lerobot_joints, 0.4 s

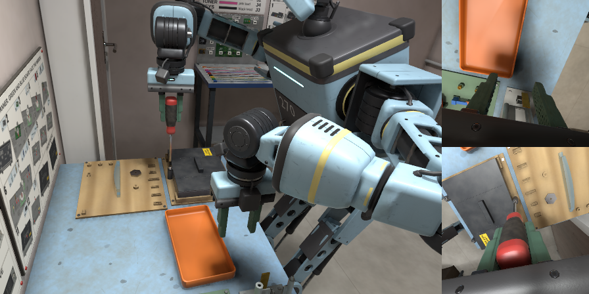R joints 131 15 -95 93 -73 89 -3, 468 -17 1049, -1 0 -100, 99 -16 -1, 29. L joints 113 71 -88 127 -89 91 -35, 392 320 960, 0 0 -100, -100 2 0, 50. Torso joints 428. Base. Camera 599 758 1399, -30 -82 -48, -95 29 9
{"right_j1.pos": 131.0, "right_j2.pos": 15.2, "right_j3.pos": -94.6, "right_j4.pos": 93.2, "right_j5.pos": -73.5, "right_j6.pos": 89.2, "right_j7.pos": -3.5, "right_grip.pos": 26, "left_j1.pos": 113.4, "left_j2.pos": 71.0, "left_j3.pos": -87.9, "left_j4.pos": 126.5, "left_j5.pos": -89.3, "left_j6.pos": 91.2, "left_j7.pos": -35.3, "left_grip.pos": 46, "t1.pos": 428.2, "forward.pos": 0.0, "left.pos": 0.0, "turn_left.pos": 0.0}

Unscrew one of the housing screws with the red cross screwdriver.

{"right_j1.pos": 134.3, "right_j2.pos": 15.2, "right_j3.pos": -99.3, "right_j4.pos": 93.7, "right_j5.pos": -69.9, "right_j6.pos": 84.7, "right_j7.pos": 51.2, "right_grip.pos": 0, "left_j1.pos": 113.0, "left_j2.pos": 70.9, "left_j3.pos": -88.2, "left_j4.pos": 126.4, "left_j5.pos": -89.6, "left_j6.pos": 90.9, "left_j7.pos": -35.4, "left_grip.pos": 46, "t1.pos": 430.3, "forward.pos": 0.0, "left.pos": -0.1, "turn_left.pos": 0.0}
